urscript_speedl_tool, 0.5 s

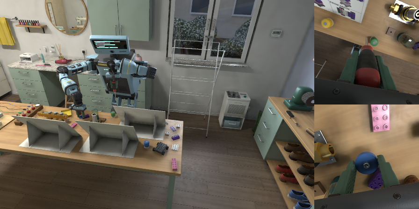R -654 986 1393, 0 100 0, -98 0 21, 39. L -339 704 1439, 0 100 0, -100 0 3, 29. Base. Camera 1057, 2 52 86, 100 -3 0

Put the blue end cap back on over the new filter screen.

speedl(in_tool([0.012, -0.069, -0.093, 0.01, 0.01, -0.32]), a=5) # right
rq_move(175) # right
speedl(in_tool([0.000, 0.000, 0.000, 0.00, 0.00, 0.00]), a=5) # left
rq_move(255) # left
set_base([0.000, 0.000, 0.000])
